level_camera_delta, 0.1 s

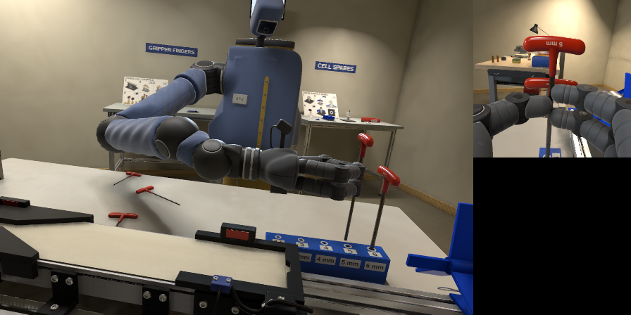R 230 139 488, 99 -1 -11, -11 0 -99, 0, tips 0 -12 158, 15 8 160, -15 8 160. Base. Camera 1087, 2 25 97, 100 -8 0

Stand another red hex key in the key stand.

R503503500t500504498i500495497m500496498 B500500500
